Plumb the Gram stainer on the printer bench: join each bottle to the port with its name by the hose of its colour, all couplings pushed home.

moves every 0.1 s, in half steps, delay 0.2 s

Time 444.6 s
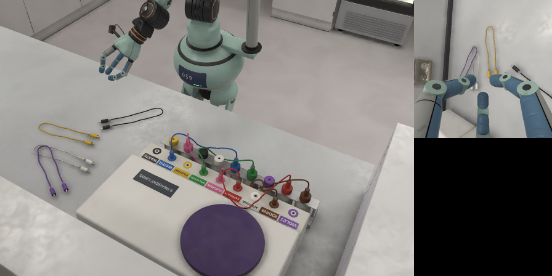C545 R416703530433569471563573528024t500480647i517510647m482510647e484608613

R484574479
R487574482
R487576485
R488576483
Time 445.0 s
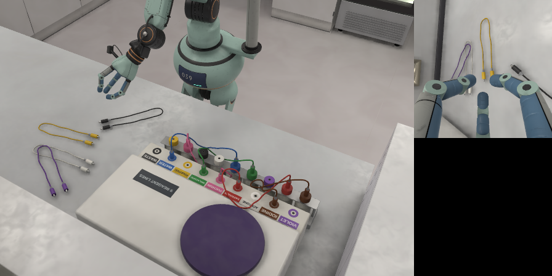C545 R412719525433568471562573528024t500480647i517510647m482510647e477614599

R490574485
R493572490
R496566496
R499550499
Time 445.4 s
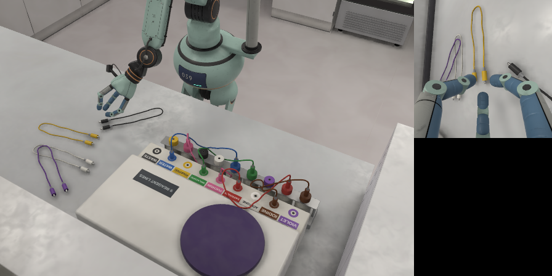C545 R409736522433568471562573528024t500480647i517510647m482510647e472623587

R500532500
R501516501
R501506501500502500500
hold
